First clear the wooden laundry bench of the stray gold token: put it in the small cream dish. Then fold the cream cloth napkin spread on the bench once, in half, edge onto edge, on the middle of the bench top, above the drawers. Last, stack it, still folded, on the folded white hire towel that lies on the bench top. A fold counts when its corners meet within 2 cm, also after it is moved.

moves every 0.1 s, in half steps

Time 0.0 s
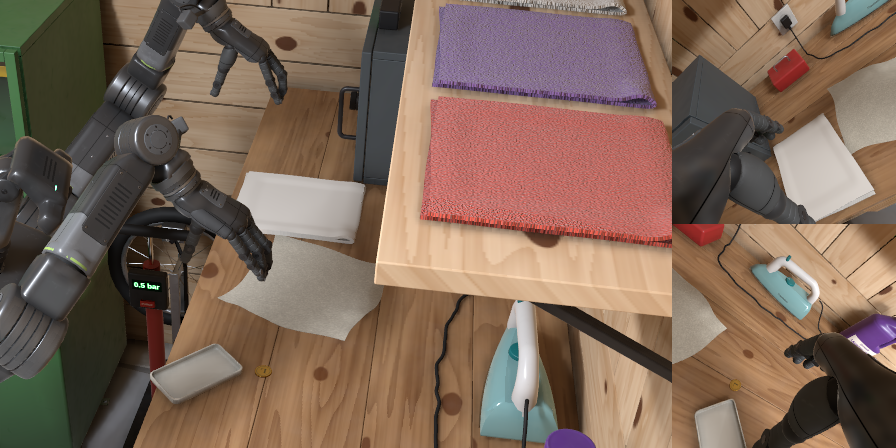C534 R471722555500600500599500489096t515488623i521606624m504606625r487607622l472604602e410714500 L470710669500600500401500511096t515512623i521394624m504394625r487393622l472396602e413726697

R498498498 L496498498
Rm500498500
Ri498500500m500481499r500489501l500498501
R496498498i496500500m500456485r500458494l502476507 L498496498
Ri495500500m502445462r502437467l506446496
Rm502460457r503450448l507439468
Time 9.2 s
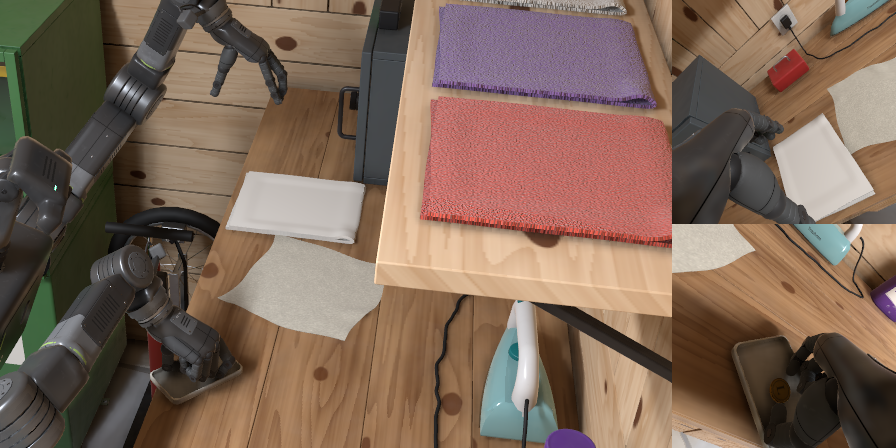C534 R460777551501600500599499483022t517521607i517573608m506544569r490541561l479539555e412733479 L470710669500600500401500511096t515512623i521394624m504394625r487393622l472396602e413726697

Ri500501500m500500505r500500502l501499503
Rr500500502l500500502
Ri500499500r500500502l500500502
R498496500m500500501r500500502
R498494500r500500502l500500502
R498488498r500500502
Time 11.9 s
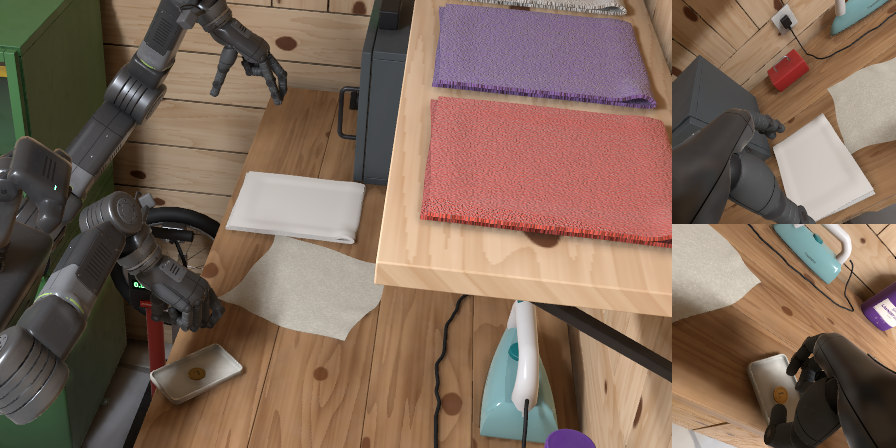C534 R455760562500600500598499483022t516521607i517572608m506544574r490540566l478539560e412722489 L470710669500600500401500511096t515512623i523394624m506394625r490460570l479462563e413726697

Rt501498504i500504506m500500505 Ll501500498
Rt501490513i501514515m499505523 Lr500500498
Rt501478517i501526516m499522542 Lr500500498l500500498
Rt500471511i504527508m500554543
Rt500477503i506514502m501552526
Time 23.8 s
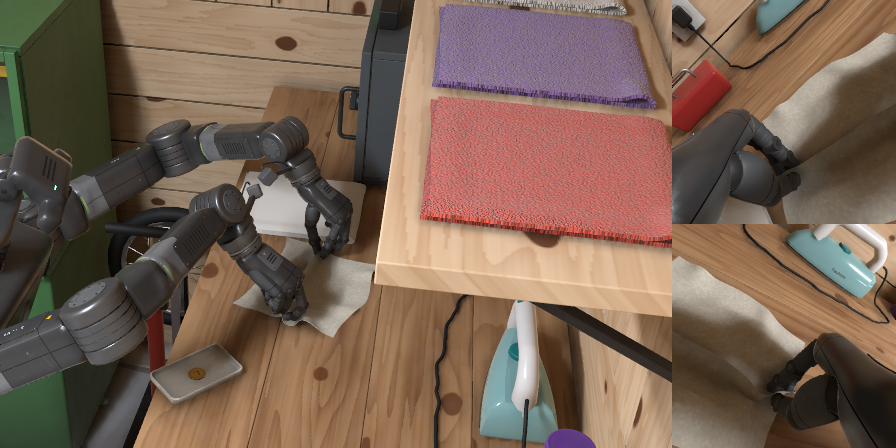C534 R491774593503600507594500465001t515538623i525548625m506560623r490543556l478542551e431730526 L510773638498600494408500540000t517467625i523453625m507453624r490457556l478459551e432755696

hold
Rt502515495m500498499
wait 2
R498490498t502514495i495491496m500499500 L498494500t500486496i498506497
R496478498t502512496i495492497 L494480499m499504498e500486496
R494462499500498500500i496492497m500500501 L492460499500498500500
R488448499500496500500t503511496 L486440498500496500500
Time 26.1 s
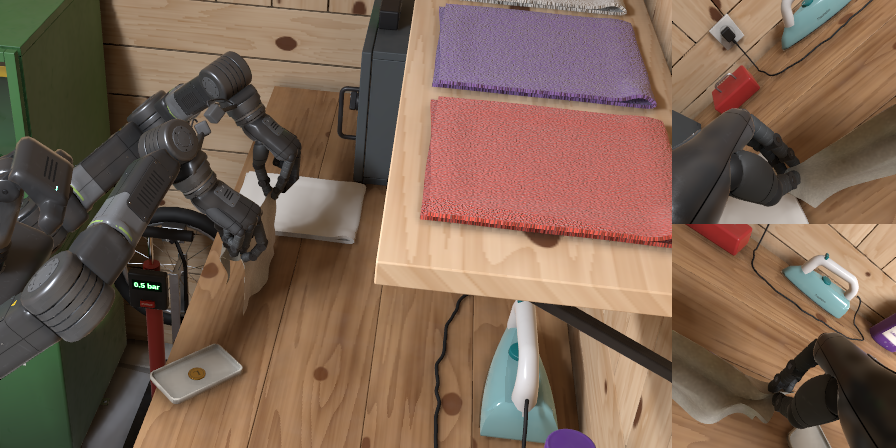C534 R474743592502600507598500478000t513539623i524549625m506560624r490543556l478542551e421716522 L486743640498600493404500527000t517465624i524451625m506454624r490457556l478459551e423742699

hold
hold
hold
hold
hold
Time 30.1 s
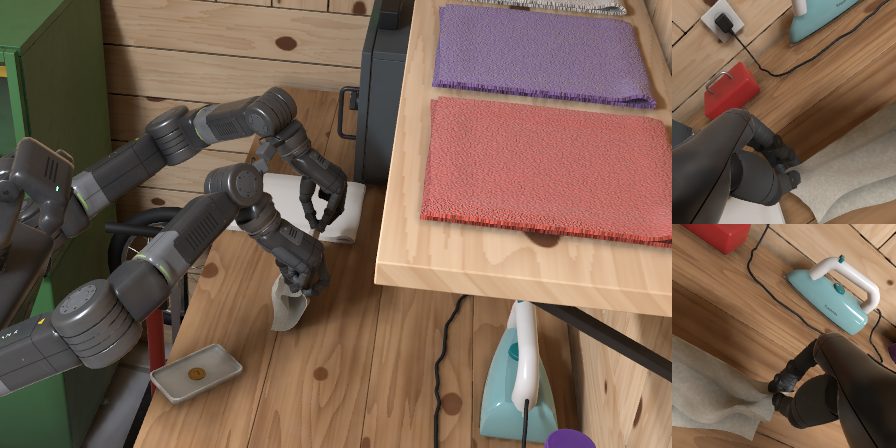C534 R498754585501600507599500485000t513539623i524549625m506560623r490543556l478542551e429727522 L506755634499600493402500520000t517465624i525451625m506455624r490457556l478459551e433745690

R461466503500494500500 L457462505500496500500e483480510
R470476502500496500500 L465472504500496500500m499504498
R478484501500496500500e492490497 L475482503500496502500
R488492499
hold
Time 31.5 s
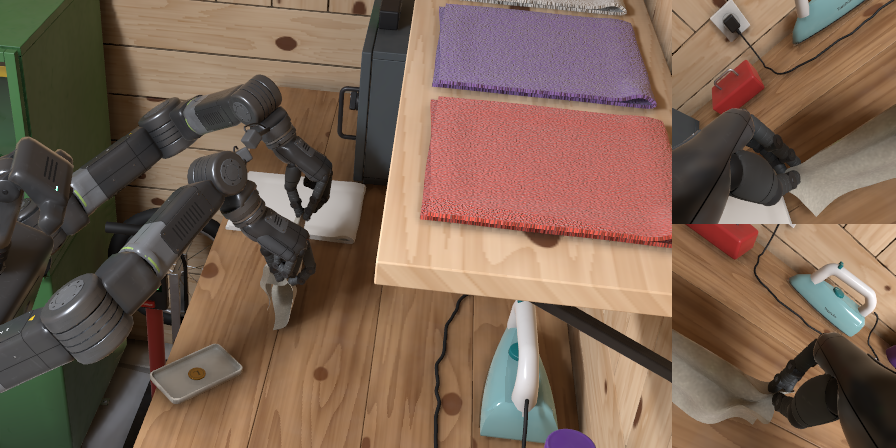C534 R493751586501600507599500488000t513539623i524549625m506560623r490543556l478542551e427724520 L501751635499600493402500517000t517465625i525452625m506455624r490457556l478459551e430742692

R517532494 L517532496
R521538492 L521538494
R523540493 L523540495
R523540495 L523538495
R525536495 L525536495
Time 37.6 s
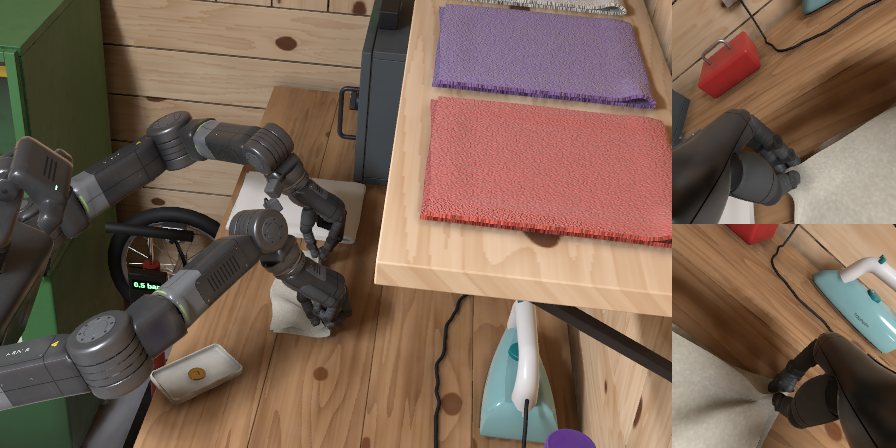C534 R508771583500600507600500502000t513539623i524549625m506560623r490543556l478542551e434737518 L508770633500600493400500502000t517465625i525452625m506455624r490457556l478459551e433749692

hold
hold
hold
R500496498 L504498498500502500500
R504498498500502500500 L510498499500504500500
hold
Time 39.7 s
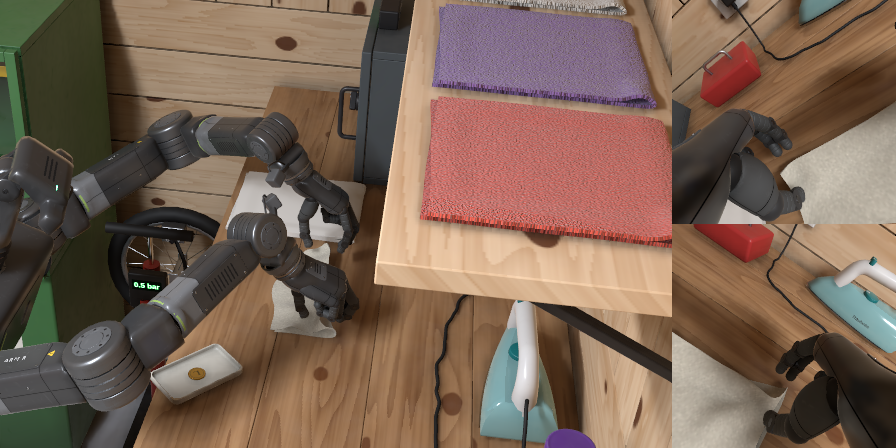C534 R509766583502597523600497503044t515517624i524576625m506576625r490540566l478539559e434738513 L509765633499600494400500508044t515483624i524423625m506424625r490459566l479461559e434747691

R485480492539494495500 L480476500504508498500
R481482494541494495500 L478482501504508500500
R480484496541494495500e489534438 L480488500502506500500r500501500
R483492494539494495500e489538442 L484490500502506500500
R484494496535494496500
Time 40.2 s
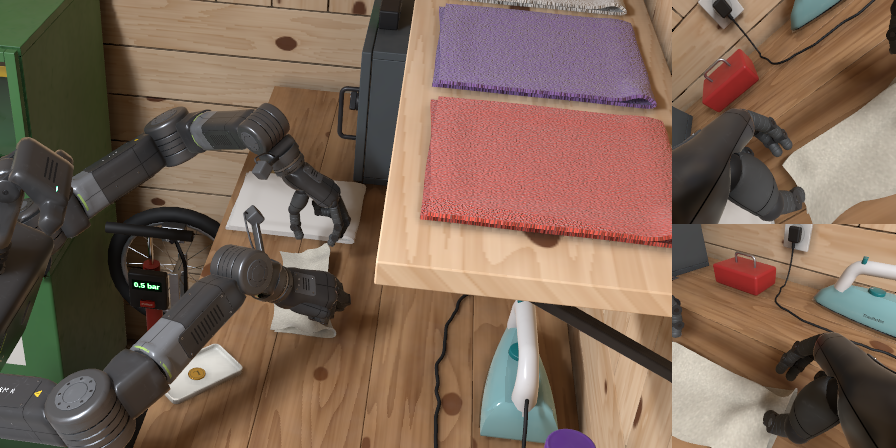C534 R505762584504586552599491506044t515517624i524576625m506576625r490540566l479539560e431746497 L505762634500600496401500514044t515483624i524423625m506424625r490460566l479461559e432746692

R487496494529494495500 L494496499
R490496497516496498500
hold
hold
hold
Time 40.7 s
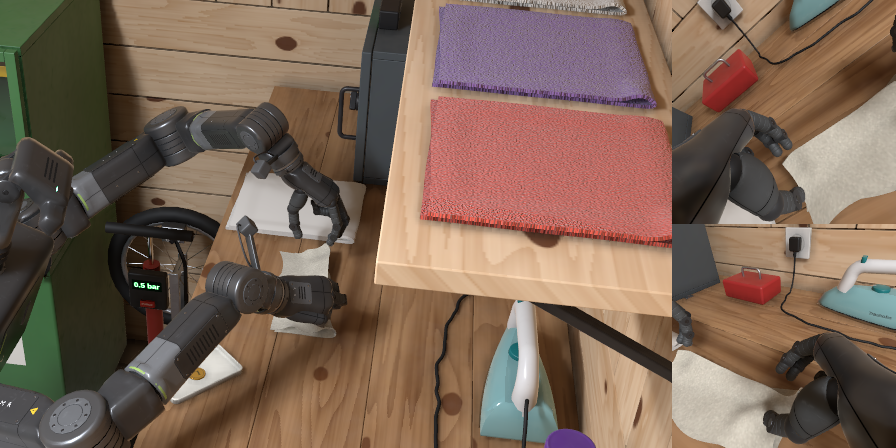C534 R504762584504578562599489507044t515517624i524576625m506576625r490540566l479539560e430751492 L504762634499600497401500514044t515483624i524423625m506424625r490460566l479461559e432746692

hold
R506506503 L509502495t500495500i500505500m500505500
R515516506 L519508492498502500500
R523528509 L529518491498504500500i500505500m500505500e514504488
R523534509 L529526491498504500500t500497500i500504500m500503500
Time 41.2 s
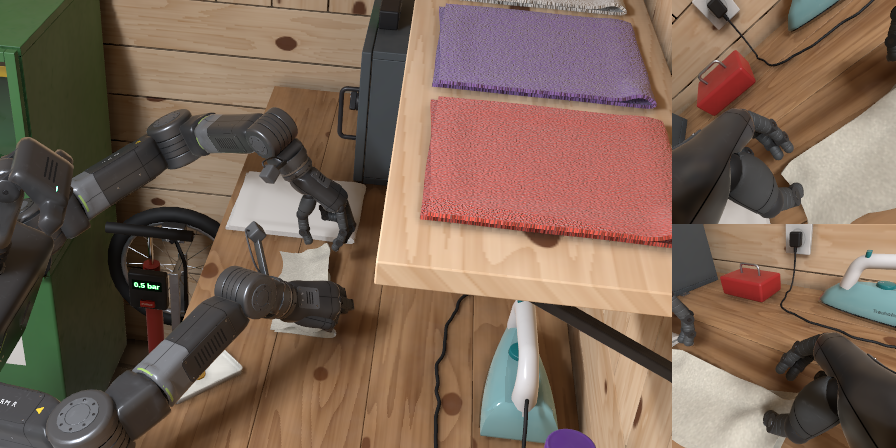C534 R507765585504578562599489508044t515517624i524576625m506576625r490540566l479539560e431752494 L508764633499600496401500515035t515479624i524428625m506429625r490460566l479461559e433747691

R513534506 L519528492t500499500i500502500
R504530502 L507528495t501488498i499506499m500506498r500499498l500500499
R498522498 L500520498t500501500i500501500m500501500r499500500l500500501
R496512498 L496514500t500492499i499504499m500504499r500500499l500500499
R498506498 L496506500t499504501i500497500m500497501r500500501l500500501
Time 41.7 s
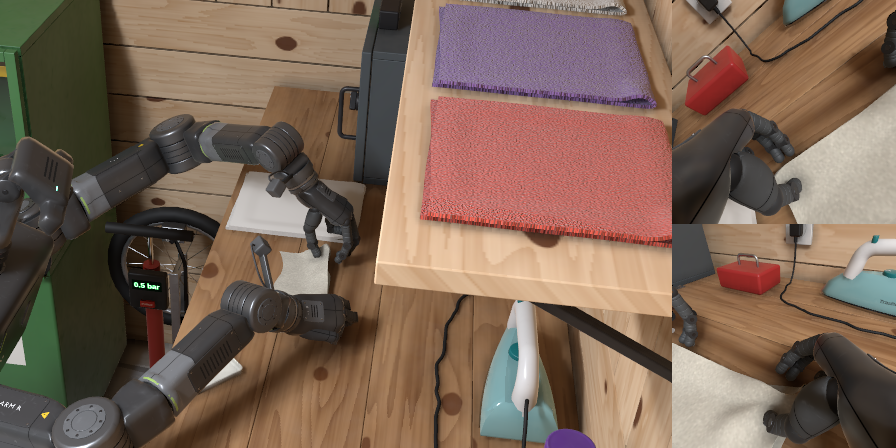C534 R509772586504578562599489508044t515517624i524576625m506576625r490540566l479539560e432756494 L511771632499600495401500516023t516472623i523434625m506433624r490460565l479461559e434750691

R498502500
Lm500497501
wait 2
Lt500495500i500504500m500505500
R498500500 L496496498
Rt500499500 Lt500495500m500506500
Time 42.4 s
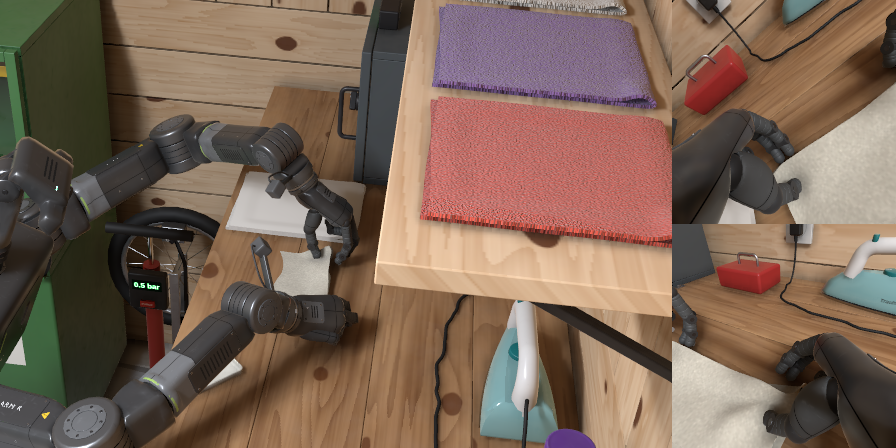C534 R509773586504578562599489508043t515518624i524576625m506576625r490540566l479539560e432756494 L511771632499600495401500516024t515472624i523433625m506434626r490460566l479461560e434750691

L494494499t500496500i500504500m500506500
L494494499t500496500m500506500
Li500504500m500506499
Rt499499500 L496496500t500496500i500504500m500506499
L494496499t500496500i500504500m500505500
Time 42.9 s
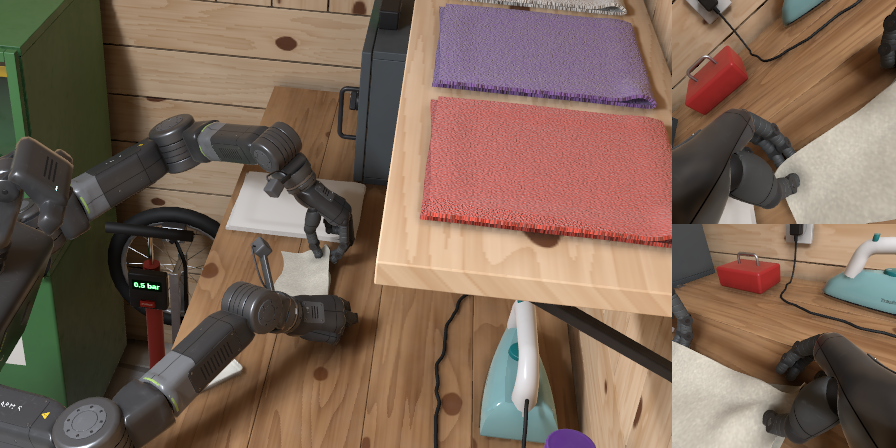C534 R509773586504578562599489508044t516517624i524576625m506576625r490540566l479539560e433756494 L510771632499600495401500516011t515467624i523439625m506443625r490460566l479461560e434750691

Lt500496500i500504500m500504500
L494494499t500496500i500504500m500504500
Lt500496500i500504500m500505500
Rt498499500 Lt500496500i500504500m500505500
L496498500t500496500i500504500m500505500
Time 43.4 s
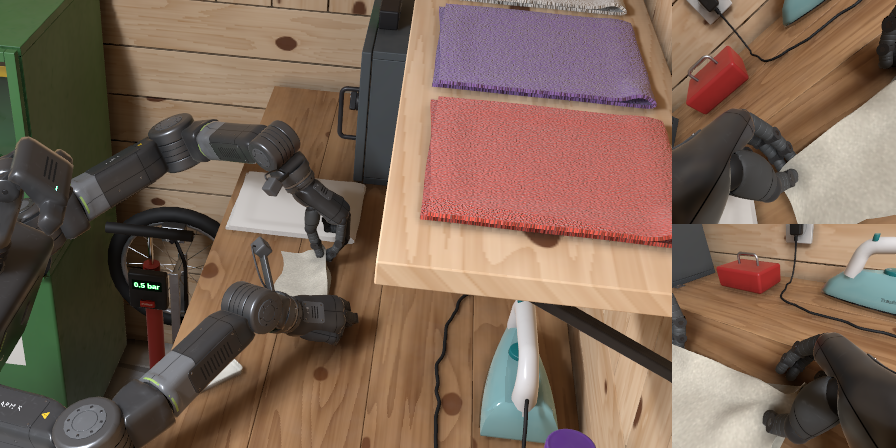C534 R509773586504578562599489508044t516517624i524576625m506576625r490540566l479539560e433756494 L509770632499600495401500516000t515462625i524444625m507449626r490460566l479461560e434750692

Lt500494500i500505500
Lt500492499i500505500
L498496498t500497499i500506499
Lt499494498i499504499
Lt500489497i498505498m499507497r500500499l500500499
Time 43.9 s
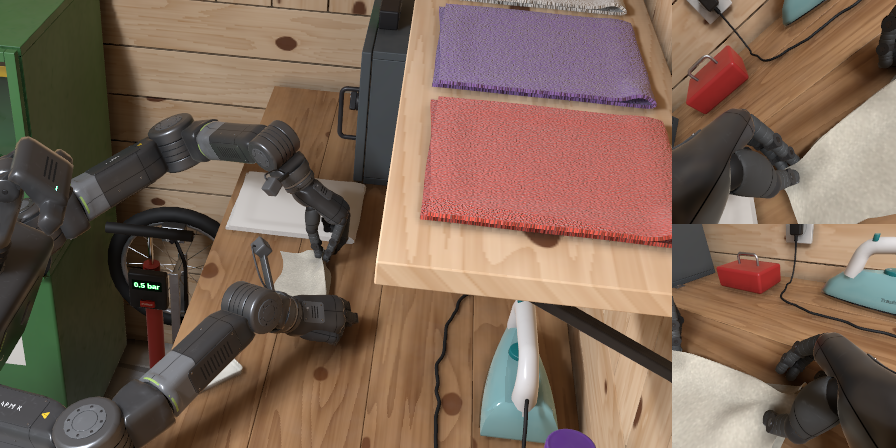C534 R509773586504578562599489508044t515517624i524576625m506576625r490540566l479539560e433756494 L509770632499600495401500516000t516463626i525448626m507450627r490460566l479461560e434750692

Lt500484495i498506498m499508496r500500497l500500497
Lt500482494i498507497m499509495l501500497
Lr500500497
Lm498509495r500500497l501499498
Rt498498501 Ll501500498
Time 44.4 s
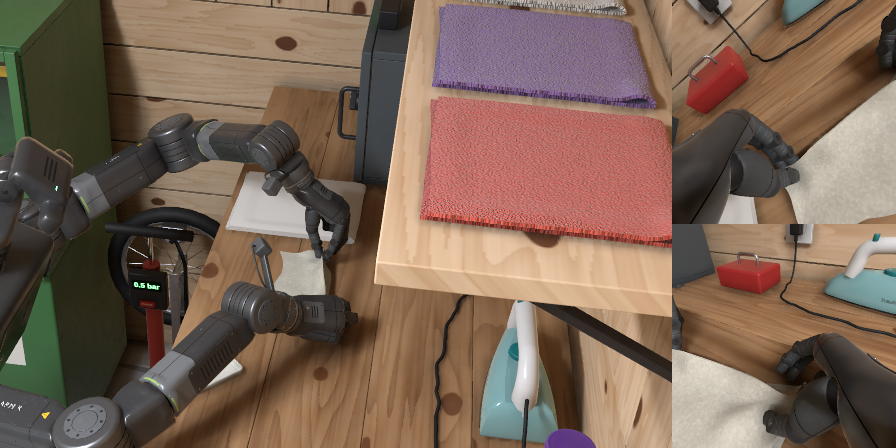C534 R509773586504578562599489508044t515517624i524576625m506576625r490540566l479539560e433756494 L509770632499600495401500516000t516462626i524448626m508450627r490460562l479460556e434749692

L498494498500502500500t500483494r500500497l500500498
L500486498r500500497l500500498
L502480496500504500500l500500498
Rt497498500 L507478495r500499497l500499498
L511482493500504500500l500499498
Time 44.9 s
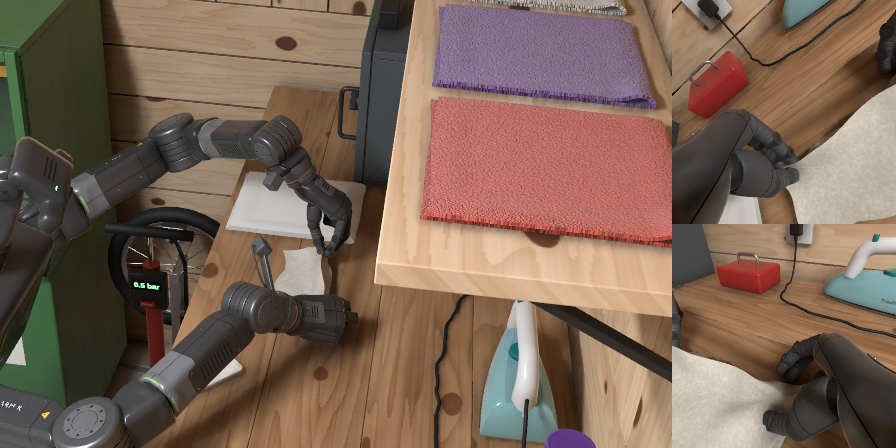C534 R509773586504578562599489508043t515518625i524576625m506576625r490540566l479539560e433756494 L510768632499600495402500518000t516462626i524448626m507450627r490460559l479460553e434748690

L517486494500504500500
Rt498498499 L517490494500504500500r499499499l500499499
L515494494500504498500
L511496495r499498499
hold
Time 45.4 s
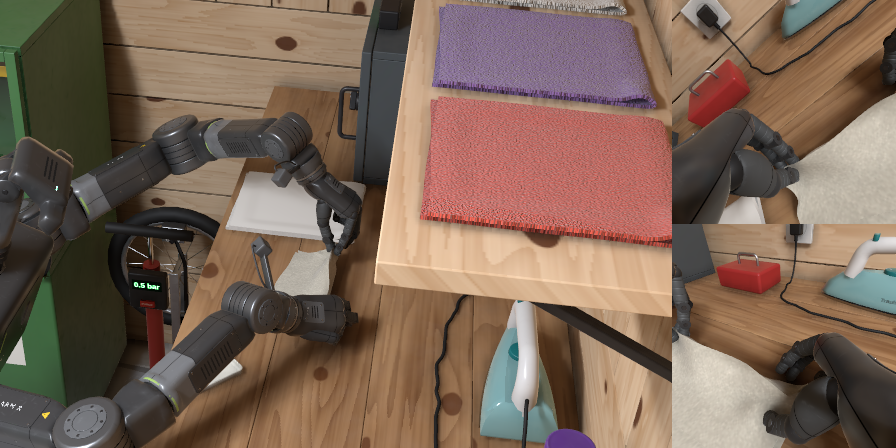C534 R509773586504578562599489508044t515517624i524576625m506576625r490540566l479539560e433756494 L514765631499600495402500521000t516462626i524448626m507450627r490458556l478458551e437748687

R496500498 L498496498500500500500
hold
hold
L502504498502500504500
L506510497503500510500
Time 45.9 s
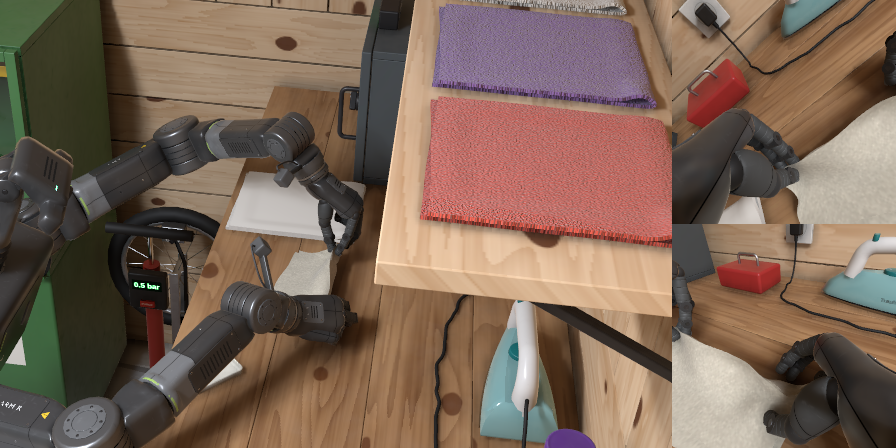C534 R509773586504578562599489508043t515518624i524576625m506576625r490540566l479539560e432756494 L515766631497600496402498522000t516462626i524448626m507450627r490457556l478458551e437748686

Rt498497500 L510514497504502517500
L512514497504502521500
L510512497504500519500
Rt497498501 L506510497504500515500
Rt497498501 L502504498
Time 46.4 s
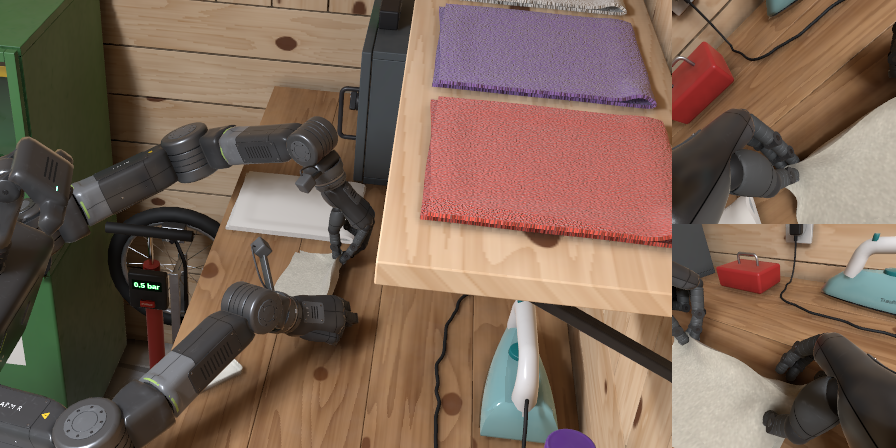C534 R509773586504578562599489507044t515517624i524576625m506576625r490540566l479539560e432756494 L517770630482598499404483522000t516461626i524448626m507450627r490457556l478458551e442747678

hold
hold
L498496500500500500500i498507498m499508496
Rt497497500 Lt499493497i500499499m500500498r500501502l500500501
L498494498t499509499i501484501m500485499r500501503l501502505
Lt498520499i501478500m499479500r500502508
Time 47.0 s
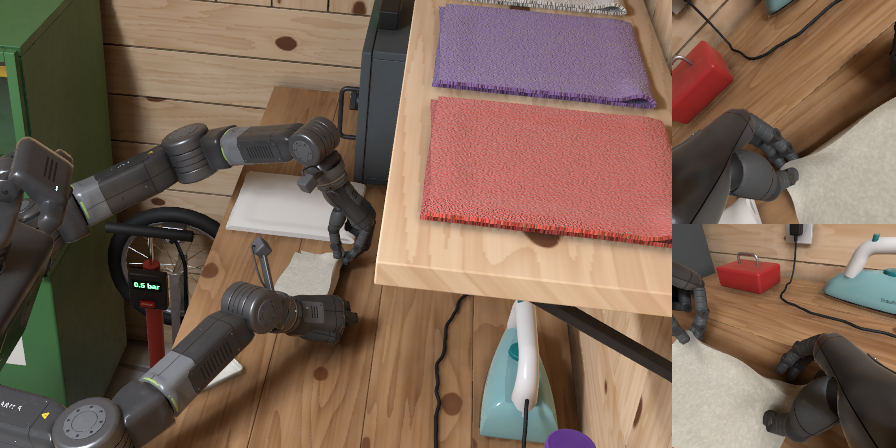C534 R509773586504578562599489507043t515518625i524576625m506576625r490540566l479539560e432756494 L518769630482598499404483522008t516464624i525440626m507443625r490458559l478460554e442747677

L496492498t499522500i500482500m499476500r500501505l501502506
L496492500i499489499
R498498500t497497499 L498488500m500493499r500500502l500500502
R498494500 L498488500r500500502l500500502e499490494
R498486500 L496484498498500496500r500500502
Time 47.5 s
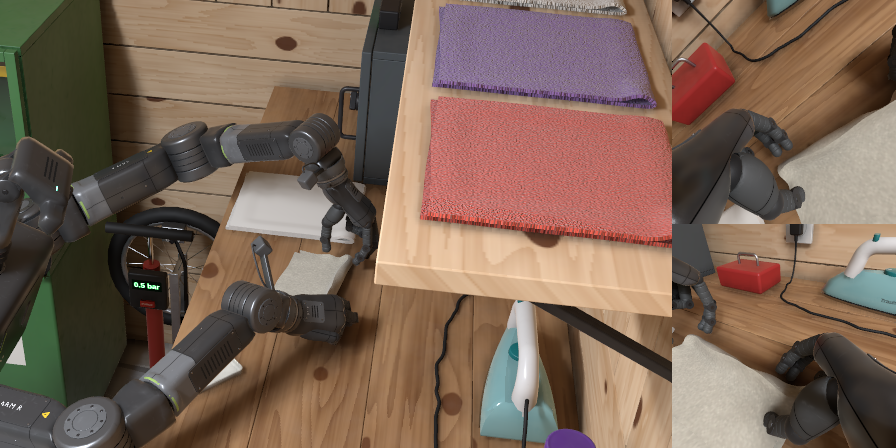C534 R509772586504578562599490508045t514516624i524576625m506576625r490540566l479539560e433756494 L518768630482598499404483522044t515483624i524424626m506424625r490459565l478461559e442746677

R496480498 L494480499499502492500r500500502
R496476498t501501500 L492478501499504488500
R498474498t502502500 L490474501498504486500
R498472500 L486476500498504486500
R498476500 L482480500498504486500
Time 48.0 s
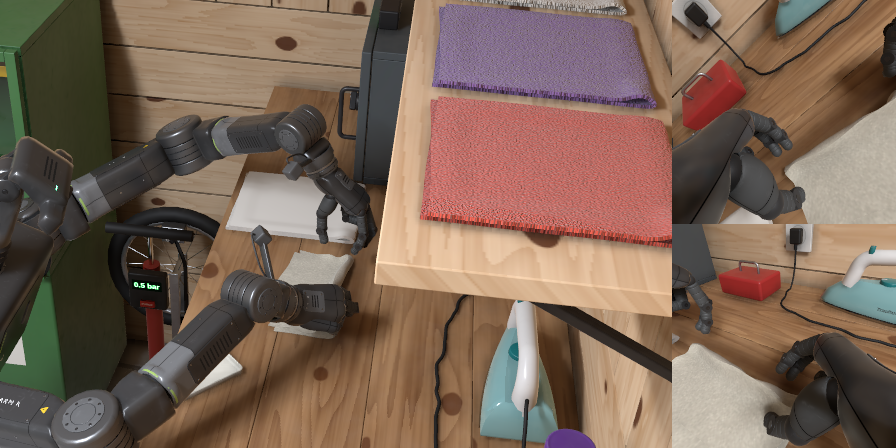C534 R509767586504578562599489508045t514516624i524576625m506576625r490540566l479539560e432754495 L516762631493600498403494525044t515483624i524424626m506424625r490459566l478461560e439745681

R498480498 L482486500497504488500
R498486498 L484492500499502490500
R498490498
L494498497500500498500
hold
hold
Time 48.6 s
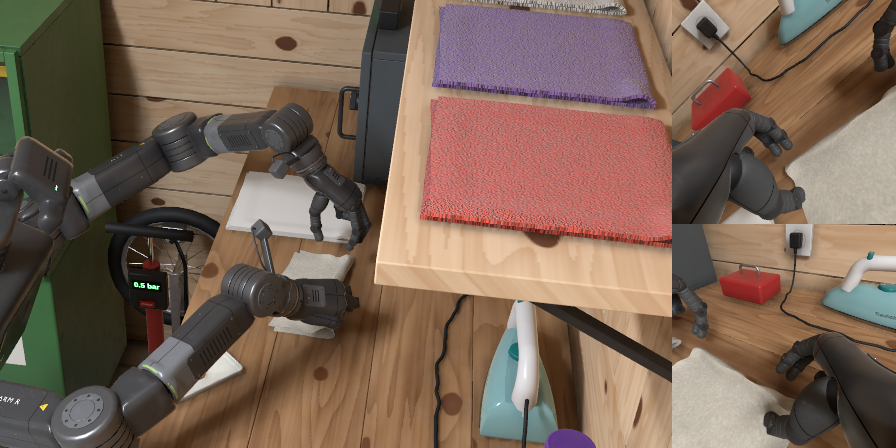C534 R509765586504578562599489508045t514516624i524576625m506576625r490540566l479539560e432752496 L514761631499600497404500526044t515483624i524424626m506424625r490459566l478461560e437746686

hold
R500500500500506500500 L504504498
R506506501498514500500 L512510497
R510512503496518500500 L519520494
R510518503496522502500 L523524493
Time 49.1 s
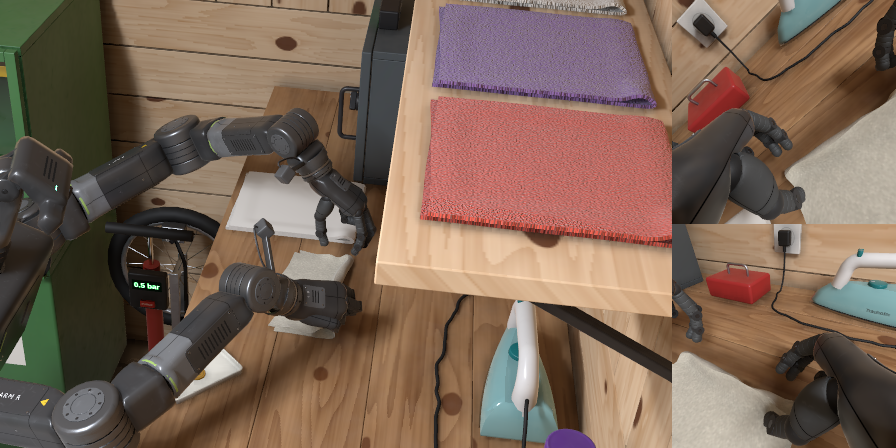C534 R511766586510579560599489498045t514517624i524576625m506576625r490540566l479539560e432751497 L517764630499600497404500526044t515483624i524424626m506424625r490459566l478461560e438747685

R506522503496520502500 L519530494
R502524500498516502500 L515534496
R498522498498510500500 L506532497
R496518498 L500526498
R498512498 L498516498
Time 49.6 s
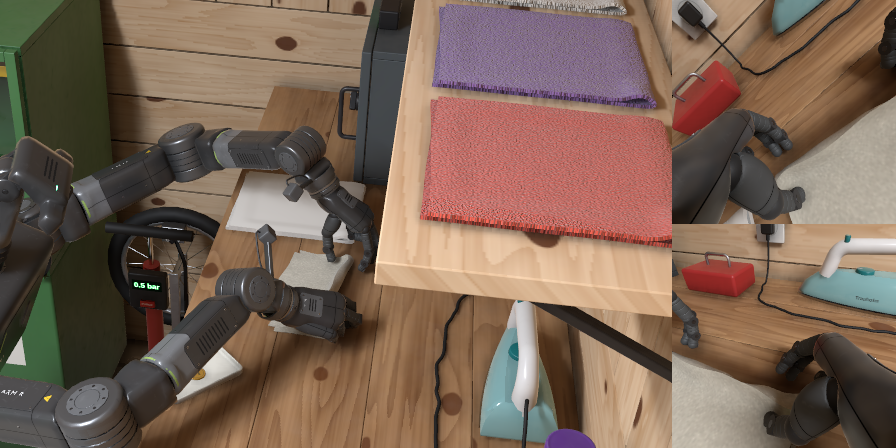C534 R512772586515580558599490488045t514517624i524576625m506576625r490540566l479539560e433751498 L520772630499600497404500526044t515483624i524424626m506424625r490459566l478461560e439750684

R498506498 L496510498
R498502498 L496504498
Rt500501501
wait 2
R498502500
Rt500506500i500495500m500495500 L498500500t500495500i500506500m500504500
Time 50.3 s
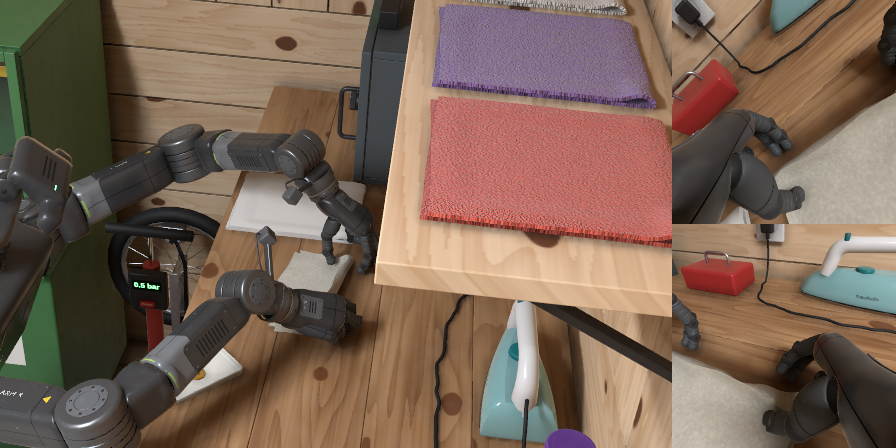C534 R512773586515580558599490489044t516517625i524576625m506576625r490540566l479539560e433751498 L520773630499600497404500526044t515483624i524424626m506424625r490459566l478461560e439751685

L496500500e498498502
R496502500500500500500i500495500m500495500 L494500501i500506500m500504500e496494503
Rt499505499i500495500m500495500 L494500501t500495500i500506500m500504500e495500505
R494500499t499505499i500495500 L492500501i500506500m500504500
Rt499505500i500495500m500495500 L492500501t500496500i500506500m500504500
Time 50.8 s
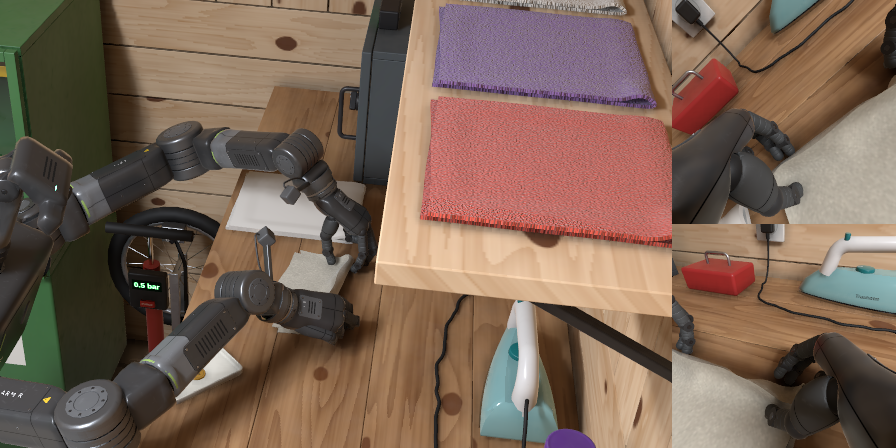C534 R511773586515580558599490489029t516525624i524568625m507571625r490540566l479539560e433752498 L519773630499600497404500526030t515477624i524434626m506430625r490459566l478461560e438751686

R494500501i500495500m500495500 L492500501t500496500i500506500m500504500
R494500501t500503500i500495500m500495500 Lt500496500i500506499m500504500
R492500501t500505500i500495500m500494500 L492500501t500495500i500507499m500504500
Ri500495500 L492500501t500495500i500506500m500504500
R494502499t500504500i500495500m499494500 L492500501t500495500m500504500
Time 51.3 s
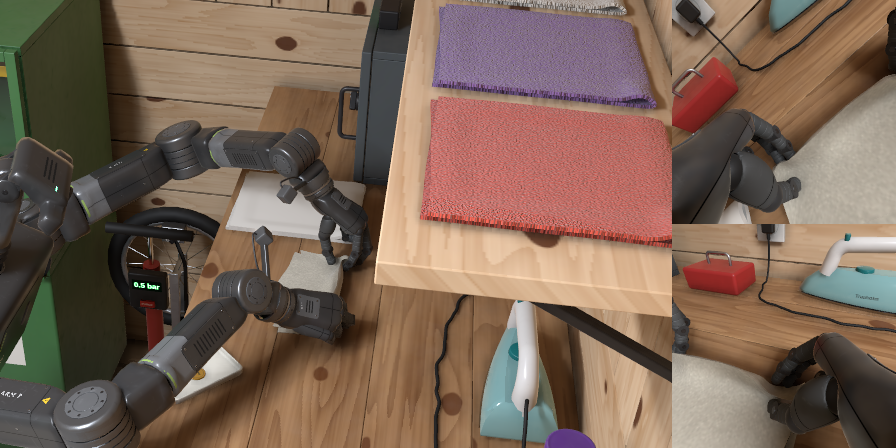C534 R511773586515580558599489489017t515531624i524560625m507565626r490540566l479539560e433751497 L517773630499600497404500526017t515471624i524443625m506436625r490459566l478461560e438751687

R494502499t500504500i500495500m499494500 L494500501t500495500i500505500m500505500
Rt500505500i500495500m499493499e498496500 L492500501t500495500i500506500m500505500
R494504501i500494500m499492499 L492500501t500494500i500506499m500505500
R492504501t500505500i500494500m500492499 L492500501t500494500i499507498m500505500
Rt499505500i500494499m500493499 L492500501t500494500m500505500
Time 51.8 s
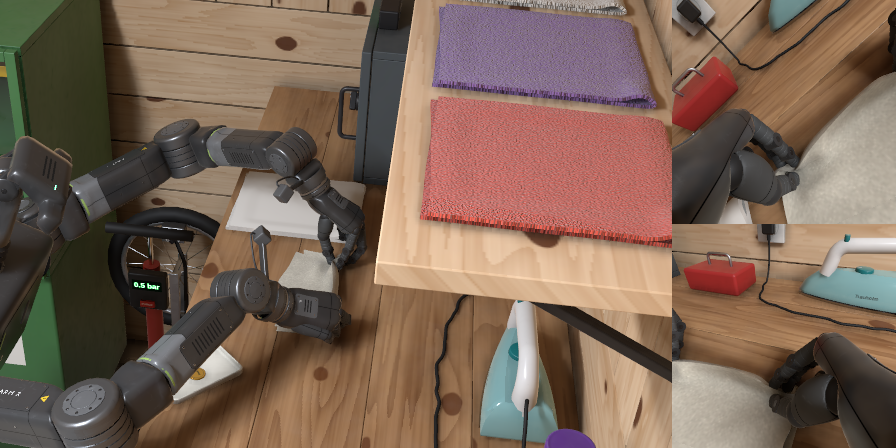C534 R510772586515580558599489489004t516537625i524553626m507560626r490540566l479539560e432750497 L516773631499600497404500526004t515465625i524450625m506443625r490459566l478461560e437751688

R494504499t499505500i499494499m500493499 Lt500493499m500505500
Rt499507500m499492499 L496502500t500492499m500506499
Ri499496499m499491498 Lt500497499m500504499
Rt500504498m499490498 Lt500491497i498503499m500504498l500500499
Rt500507498i499498500m499494498 Lt501486496i498505498m500506497r500500497l501500498
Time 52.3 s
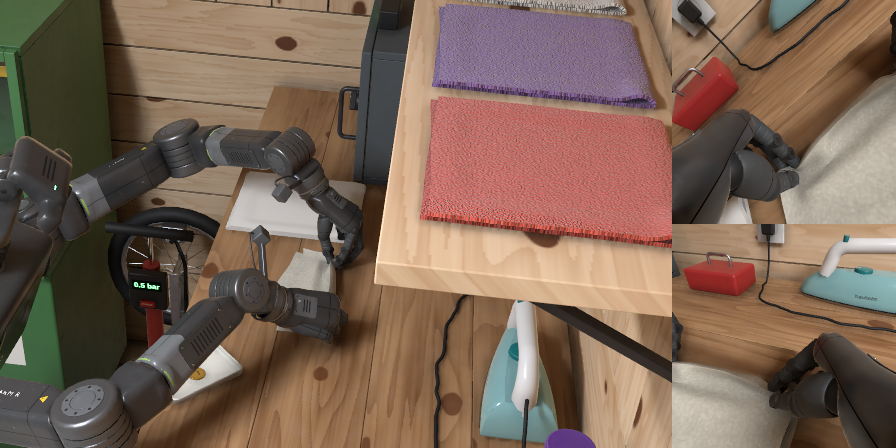C534 R510772586516580558599489488001t515537626i525550626m507557628r490540566l479539560e432750497 L515773631499600497404500526002t515465625i524450625m506445626r490459566l478461560e437751688

Rt501512497i498496499m499493497r500500499l500500499 Lt501483495i498507498m499507497l501500497
Rt501517495i498495498m499492495r500500497l501500497 Lm499507497r500500497
Rt502519494i498493497m499490495 Lr500500497l501499497
Rr500500497l501501497
Rr500500497l501501497 Lr500500497l501500498
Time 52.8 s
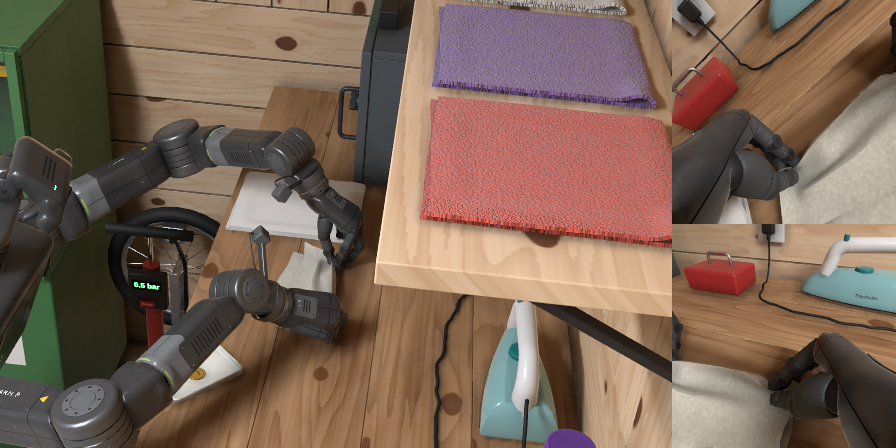C534 R510773586515580558599489489000t515539626i525551626m508556626r490540563l479539557e432750497 L515773631499600497404500526000t515463625i525451625m506445626r490459561l479460555e437751688

Ri497492497 Lt501484495r500500497l500500498
Rr500500497l500500498 Ll500500498
Rl500500498 Lr500499497l500500498
Rr500501497l500500498 Lm500508497l500499498
R496500502l500501498 L498498500
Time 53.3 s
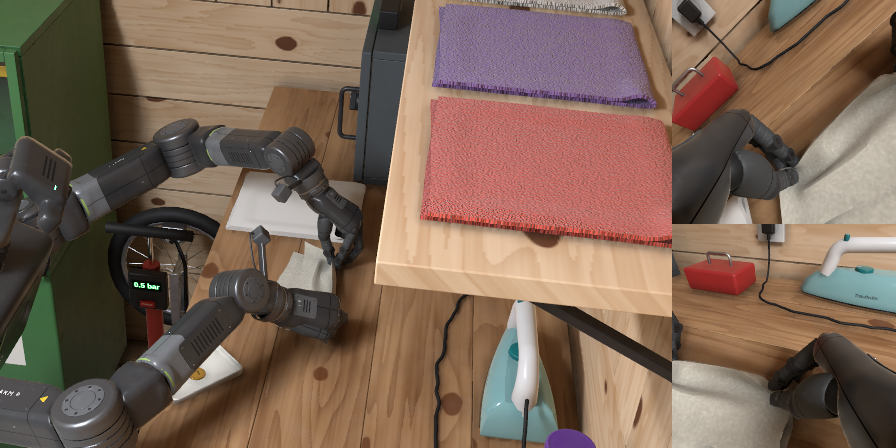C534 R510773586515580558599489489000t515539626i525551626m508556626r490541559l479540553e432750497 L515773631499600497404500526000t515463625i525450626m506445626r490459557l479460552e437751688

R494490501r500501498 L496488502r500499499
R490476501500498500500 L492474501t501484495l500499499
R486458500502498498500t501515495m498492497r499501499l500501499 L490456501500502498500r500499499
R480444500502498498500t500512497i498494498m499494498 L486442498r499499499
R476434501502498498500t500510497m499495498l500500501 L482432500
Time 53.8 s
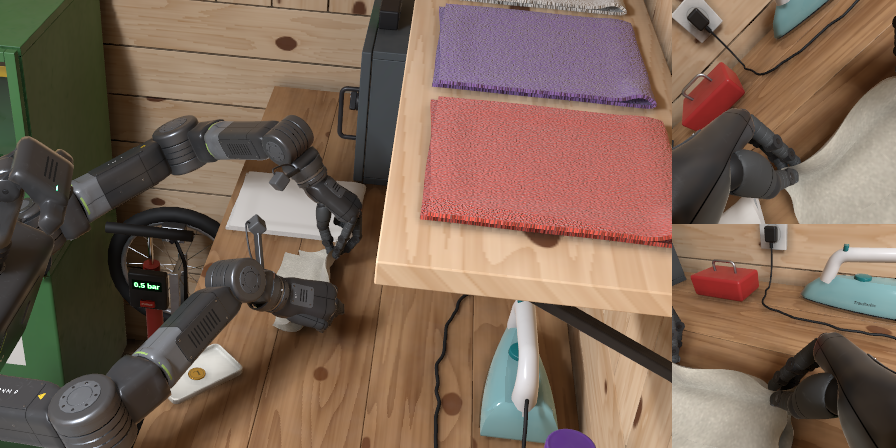C534 R507766587515580559599489490000t515539626i525551626m507555626r490542557l478542551e431747497 L514766631499600497404500527000t515462625i525450626m507446626r490458556l478459551e436748688

R473426503502498498500i498495498r500500501 L476424501502502500500i497508497
R465418504502498498500r500500502l501499502 L467416504
R457414509 L457412507e485458494
R447418520502496498500 L449418520t501483494
R445432540r500500501l500500501 L443432540
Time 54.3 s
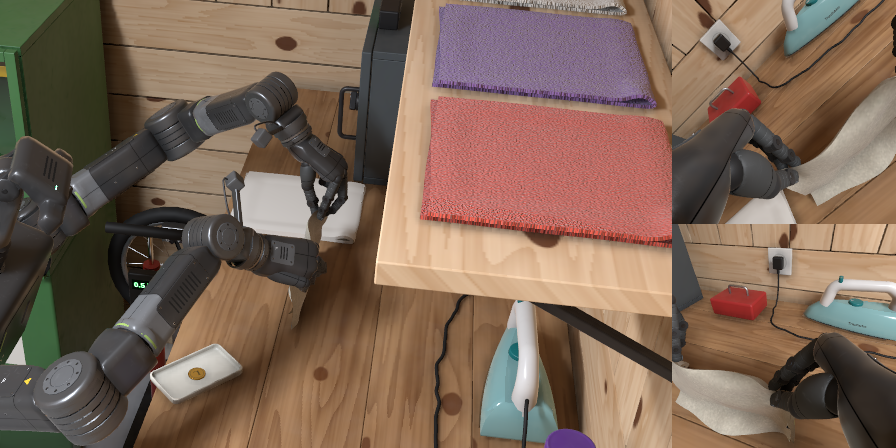C534 R498746589515579560599488491000t515539626i524551626m507555627r490542559l479541553e428738498 L505746633499600498404500528000t515462626i525451625m507446626r489457556l478458551e433739687

R445456560 L444454562500502500500
R449474574500498500500 L447474576
R452490583502498498500 L450490585502502500500
R453496587502498498500 L452496585
R453500587502498498500e505478559 L452500585e454520549
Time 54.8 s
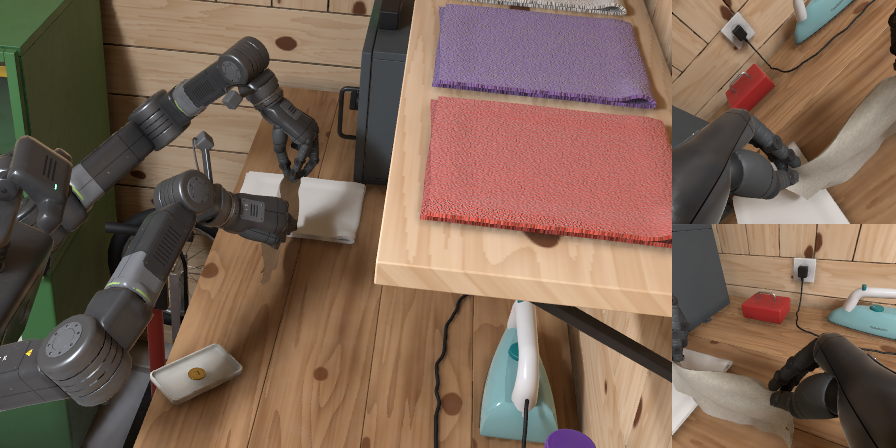C534 R486740608514578561599487493000t515539626i524551626m507555627r490542560l478541554e428731509 L492740653500600498404500529000t515462625i525451625m507446626r489457556l478458551e423741699

R454498585502498498500e501478561 L452498585e452520547
R454500585502498498500e502480565 L451498587502502500500e451524542
R456500585502498498500 L451498587
R456500585502498498500 L453500587
R454500585502498498500e491480573 L454500585
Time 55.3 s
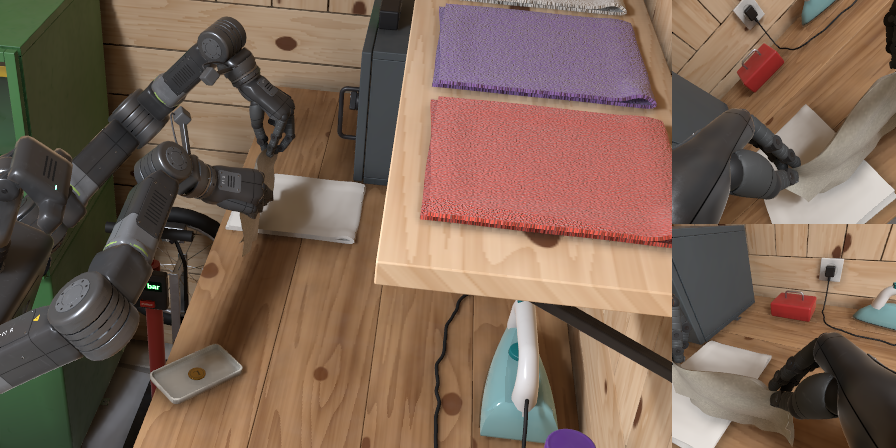C534 R474740631514577562599486494000t515539626i524551626m507555627r490542560l478541554e428725525 L480740675500600499405500530000t515462625i525451625m507446626r489457556l478458551e411747710

R454500585502498498500e477468576 L454498585502502500500
R456500579502498498500e477474572 L454498581
R461500572502498498500e484488569 L459500574
R466498562502498498500 L464498562
R472500551502496498500 L470500549502502500500
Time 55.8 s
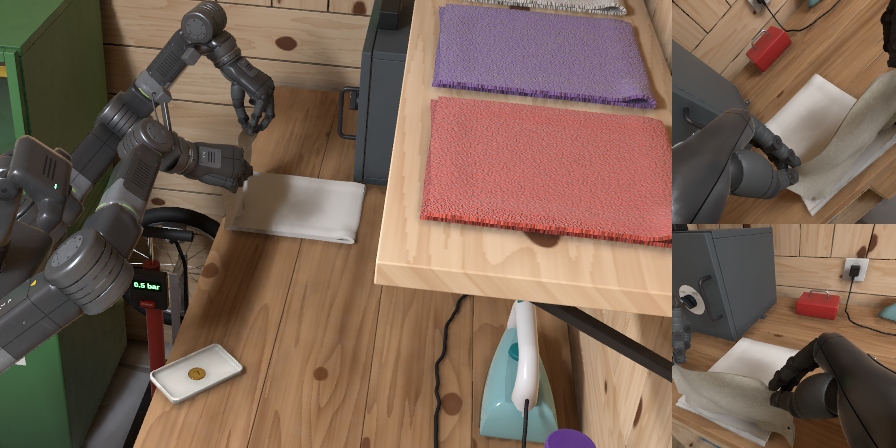C534 R464741651514576564599485496000t515539626i524552626m507555627r490542560l478541554e423720542 L470741696500600499405500531000t515462625i525451625m507446626r489457556l478458551e402752715

R477498540e483492538 L477498538
R483498526502498498500e480486530 L483498528
R488496517e484488520 L488496519
R493498507e492496513
hold
